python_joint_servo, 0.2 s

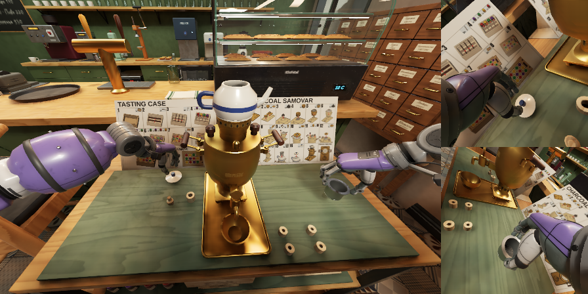R joints 109 95 -86 101 118 -55 -52, 432 -415 112, 0 0 -100, 68 73 0, 56, tips 15 12 124, 24 82 125, 6 83 125, -10 42 57. L joints 108 42 -84 91 64 -53 27, 622 121 76, 0 0 -100, -89 46 0, 31, tips 15 -24 124, 23 -70 125, 6 -69 125, -10 -40 66. Torso joints 346. Base. Head -8 37. Camera 195 -12 479, 79 -11 -60, -14 -99 0
right.servo_j([1.911, 1.650, -1.499, 1.766, 2.056, -0.960, -0.901])
right.gripper.move(0.056)
right.move_thumb(0.015, 0.012, 0.124)
right.move_index(0.024, 0.082, 0.125)
right.move_middle(0.006, 0.083, 0.125)
right.move_ring(-0.010, 0.042, 0.057)
left.servo_j([1.887, 0.732, -1.459, 1.589, 1.112, -0.929, 0.466])
left.gripper.move(0.031)
left.move_thumb(0.015, -0.024, 0.124)
left.move_index(0.023, -0.070, 0.125)
left.move_middle(0.006, -0.069, 0.125)
left.move_ring(-0.010, -0.040, 0.066)
torso.move(0.346)
base.move(0.000, 0.000, 0.000)
head.move(-0.139, 0.647)

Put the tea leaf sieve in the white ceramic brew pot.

right.servo_j([1.967, 1.653, -1.380, 1.786, 2.032, -1.108, -0.792])
right.gripper.move(0.041)
right.move_thumb(0.016, 0.024, 0.123)
right.move_index(0.024, 0.075, 0.124)
right.move_middle(0.006, 0.077, 0.124)
left.move_middle(0.006, -0.070, 0.125)
left.move_ring(-0.010, -0.040, 0.065)
